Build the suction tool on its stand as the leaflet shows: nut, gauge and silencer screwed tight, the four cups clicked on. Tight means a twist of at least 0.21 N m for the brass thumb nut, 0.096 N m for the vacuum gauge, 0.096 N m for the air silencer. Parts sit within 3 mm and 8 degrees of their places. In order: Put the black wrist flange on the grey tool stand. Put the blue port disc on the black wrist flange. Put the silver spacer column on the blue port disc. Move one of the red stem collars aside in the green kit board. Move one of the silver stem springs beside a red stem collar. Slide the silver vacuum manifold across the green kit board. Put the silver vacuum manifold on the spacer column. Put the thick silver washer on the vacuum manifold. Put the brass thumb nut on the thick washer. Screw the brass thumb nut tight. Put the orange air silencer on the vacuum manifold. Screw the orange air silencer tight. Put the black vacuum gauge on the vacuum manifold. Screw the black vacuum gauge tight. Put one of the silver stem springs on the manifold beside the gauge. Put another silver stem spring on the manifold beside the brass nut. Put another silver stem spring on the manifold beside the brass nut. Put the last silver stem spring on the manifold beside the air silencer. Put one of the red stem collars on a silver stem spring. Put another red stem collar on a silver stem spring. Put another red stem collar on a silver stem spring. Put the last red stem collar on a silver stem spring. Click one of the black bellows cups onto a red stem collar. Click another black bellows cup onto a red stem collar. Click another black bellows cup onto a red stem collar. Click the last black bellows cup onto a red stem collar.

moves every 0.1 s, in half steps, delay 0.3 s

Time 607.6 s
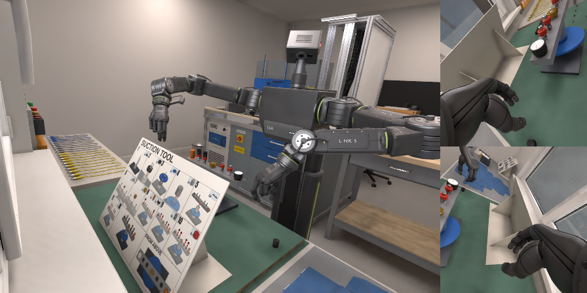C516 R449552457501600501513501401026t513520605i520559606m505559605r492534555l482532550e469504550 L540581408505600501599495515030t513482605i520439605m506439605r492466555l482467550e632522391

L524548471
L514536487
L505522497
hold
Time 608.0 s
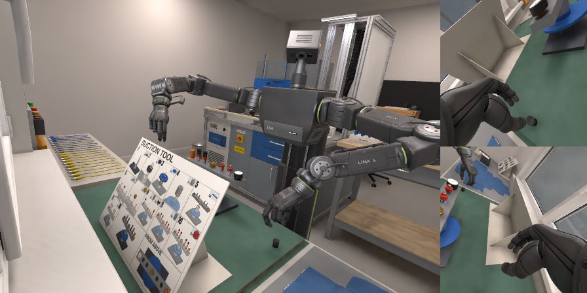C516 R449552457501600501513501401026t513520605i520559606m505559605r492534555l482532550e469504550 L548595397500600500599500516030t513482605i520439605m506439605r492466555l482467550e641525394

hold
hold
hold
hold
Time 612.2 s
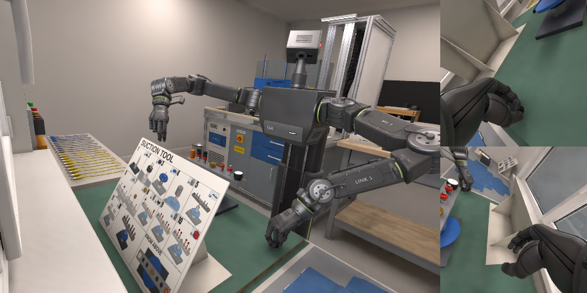C516 R449552457501600501513501401026t513520605i520559606m505559605r492534555l482532550e469504550 L550611396500600500599500516010t513471604i520448605m506449605r492467551l483467547e639531394

L499474502r500499498l500499499e499486498
L499468502e505480497
L499466502
L500466500
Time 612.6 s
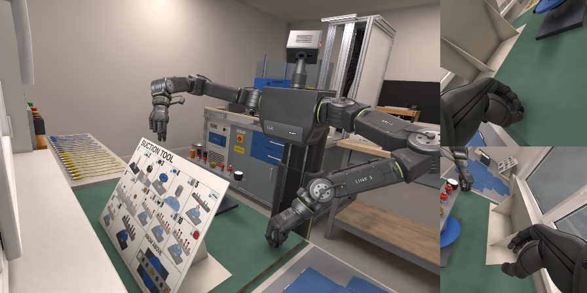C516 R449552457501600501513501401026t513520605i520559606m505559605r492534555l482532550e469504550 L550610396500600500599500516010t513471604i520448605m506449605r492467549l482467545e639531395

L499474502
hold
hold
hold
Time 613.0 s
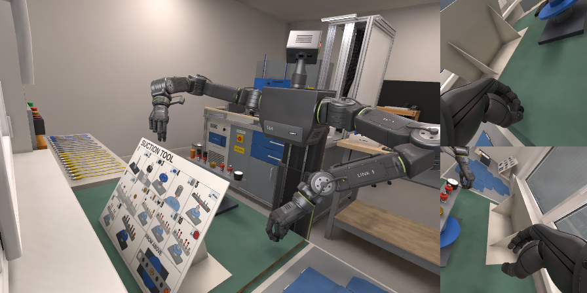C516 R449552457501600501513501401026t513520605i520559606m505559605r492534555l482532550e469504550 L550605396500600500599500516010t513471604i520448605m506449605r492466548l482466544e640528394

hold
L483470522500502500500
L465440544499504502500
L449414565499506502500
L444406574499506502500
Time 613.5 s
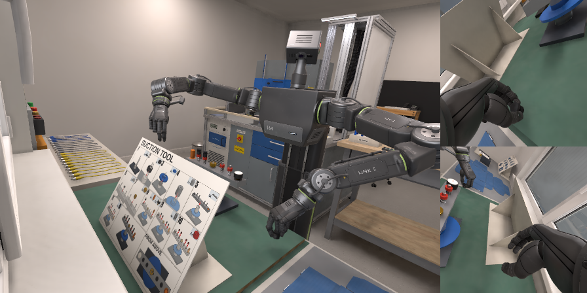C516 R449552457501600501513501401026t513520605i520559606m505559605r492534555l482532550e469504550 L550603396500600500599500516010t513471604i520448605m506449605r492466548l482466544e641527394

L443404578500506500500
L443404578500506500500e436472482
L441404577502508499500
L438406576504508499500
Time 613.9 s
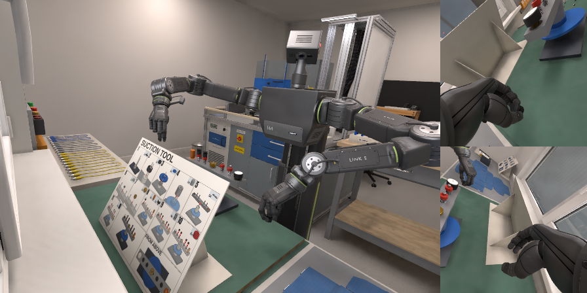C516 R449552457501600501513501401026t513520605i520559606m505559605r492534555l482532550e469504550 L543592404499600500599501513010t513471604i520448605m506449605r492466548l482466544e637526393

L430412574505510495500
L423418570508510494500
L417424575508510494500
L417434583507510496500e383462509
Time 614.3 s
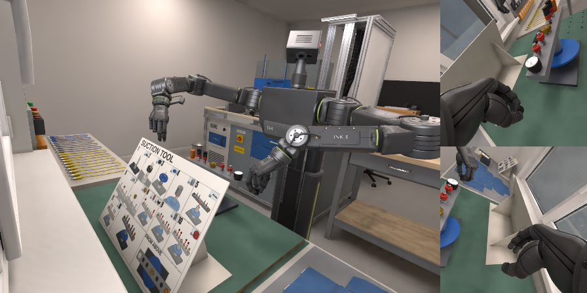C516 R449552457501600501513501401026t513520605i520559606m505559605r492534555l482532550e469504550 L533576416499600500600501510010t513471604i520448605m506449605r492466548l482466544e626521390

L423452599502510501500
L431474608496510505500
L442490606493508511500
L454504593493506511500
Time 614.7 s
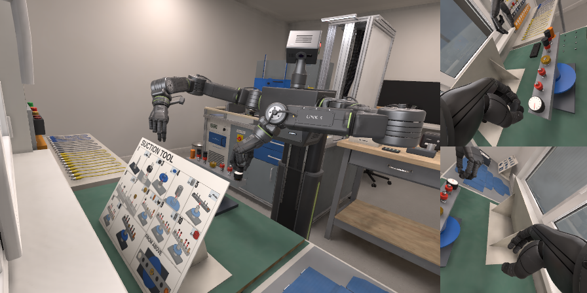C516 R449552457501600501513501401026t513520605i520559606m505559605r492534555l482532550e469504550 L522565427503600504600497505010t513471604i520448605m506449605r492466548l482466544e608516390

L470514564495504509500m499506497r499499499l500499499
L487520534
L497518512
L503510503499500502500
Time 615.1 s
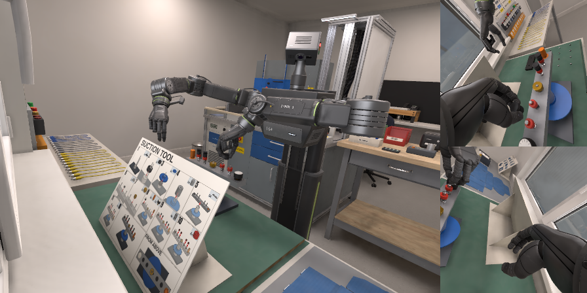C516 R449552457501600501513501401026t513520605i520559606m505559605r492534555l482532550e470505550 L510561443501600502600499500010t513471604i520448605m506449605r492466548l482466544e590513394

hold
hold
L502500501
hold
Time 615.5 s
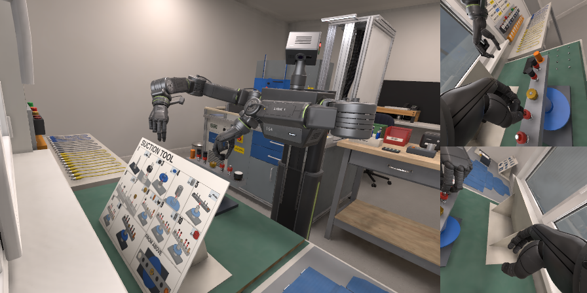C516 R449552457501600501513501401026t513520605i520559606m505559605r492534555l482532550e470505550 L507564449498600500600502498010t513471604i520448605m505449605r491465547l482465543e586515396

L502500499502500501500
L503502497504500499500
L503504497
L505506497
L505506497m500504498r500499500
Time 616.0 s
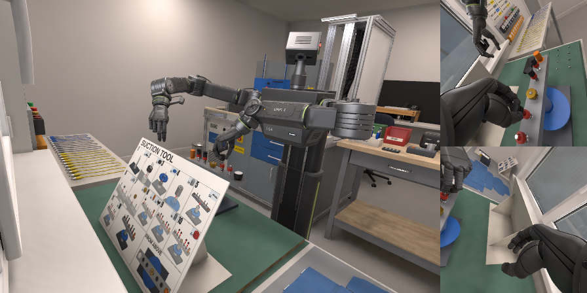C516 R449552457501600501513501401026t513520605i520559606m505559605r492534555l482532550e470505550 L507564449498600500600502498010t513471604i520448605m505449605r491465547l482465543e586515396

L504506499
L502506499
L502508501
hold
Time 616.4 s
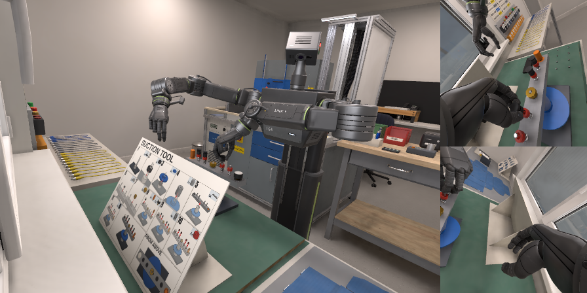C516 R449552457501600501513501401026t513520605i520559606m505559605r492534555l482532550e470505550 L507565449498600502600502499010t513471604i520448605m505449605r491465547l482465543e586516396

L502504501
Lt501493498m500504499
hold
hold
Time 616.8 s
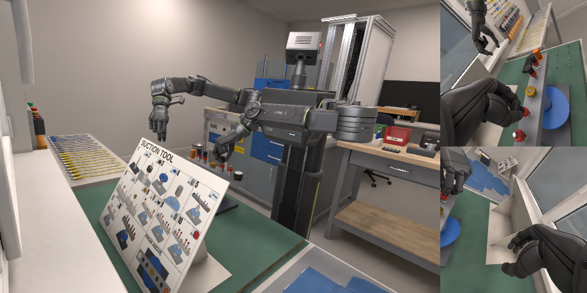C516 R449552457501600501513501401026t513520605i520559606m505559605r492534555l482532550e470505550 L507566449498600502600502499008t513470604i520449605m505450604r491464547l482465543e586517395

hold
hold
L504500499
hold
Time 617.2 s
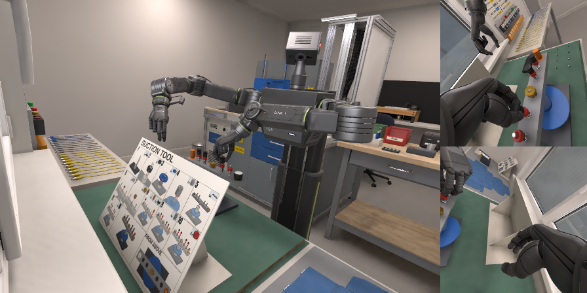C516 R449552457501600501513501401026t513520605i520559606m505559605r492534555l482532550e470505550 L507566449498600502600502498010t513471604i520448605m505450605r491464547l482465543e586517395

Lt500491497
L504500499
hold
hold
L504504499t499487496i499508497m500506497
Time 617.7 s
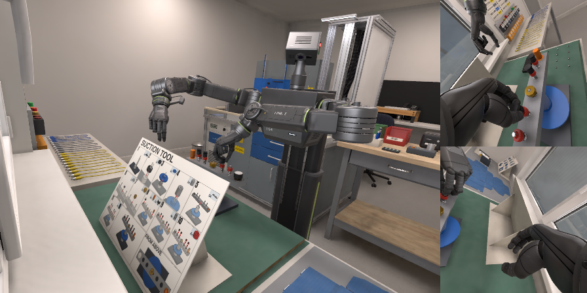C516 R449552457501600501513501401026t513520605i520559606m505559605r492534555l482532550e470505550 L507566449498600502600502498010t514471605i520448605m505450605r491464547l482465543e587517395

L504508499t500484495i498510497m500507497
L504510499
L504508499
L504508499m500508497
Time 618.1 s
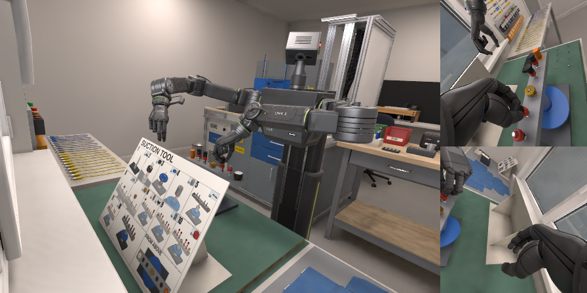C516 R449552457501600501513501401026t513520605i520559606m505559605r492534555l482532550e470505550 L507567449498600502600502498010t514471604i520448605m505450605r491464547l482465543e587518395

L504508499
hold
hold
L504502499
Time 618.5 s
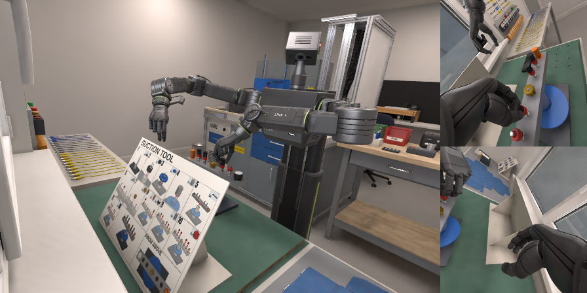C516 R449552457501600501513501401026t513520605i520559606m505559605r492534555l482532550e470505550 L507568449498600502600502498009t513470605i520448605m505450605r491464547l482465543e587518395

L504500499
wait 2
L504498499t499487496i499509497m500507497
L504496499t498491497i499508498m500505498l500499500
Lt498493498i499506498m500504498
L504494499t498494498
Lt499495498i499505498m500503498r500500501l500501501
Lt499496499m500503499
